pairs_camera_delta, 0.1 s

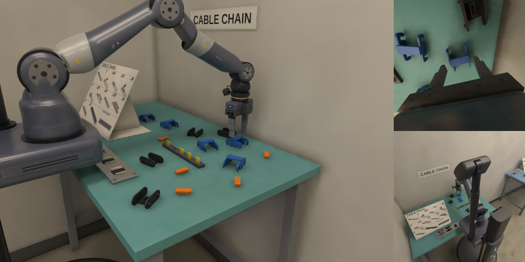R 155 2 1074, -1 94 33, 68 -24 69, 66. Base. Camera 414, 1 -94 -33

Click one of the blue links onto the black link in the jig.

position x=-1 y=+17 z=+8 rotation rx=-0.1 ry=-0.5 rz=-0.1 | base forward=+0 left=+0 turn_left=+0.0
